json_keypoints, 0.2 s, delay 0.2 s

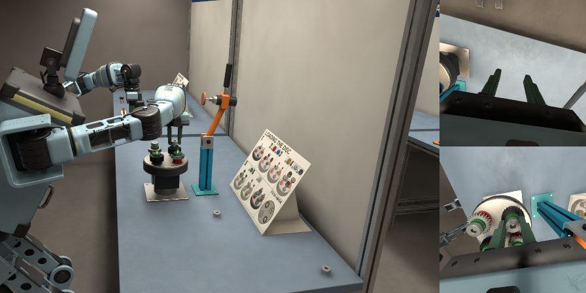R 568 53 213, 1 1 -100, 100 -8 1, 29. L 445 327 254, 0 -1 -100, 13 99 -1, 48. Base. Camera 118 -1413 719, 39 86 -32, 92 -39 6
{"right": {"points": [567.2, 51.1, 332.6, 543.7, 54.4, 212.5, 592.3, 50.8, 212.7]}, "left": {"points": [444.3, 328.1, 374.0, 449.3, 361.1, 253.8, 440.5, 293.3, 254.3]}, "base": [0.0, 0.0, 0.000]}

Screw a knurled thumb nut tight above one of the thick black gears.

{"right": {"points": [567.2, 50.2, 332.5, 561.1, 59.0, 212.6, 573.2, 43.0, 212.5]}, "left": {"points": [444.2, 327.6, 374.2, 449.2, 360.7, 254.0, 440.4, 292.9, 254.4]}}
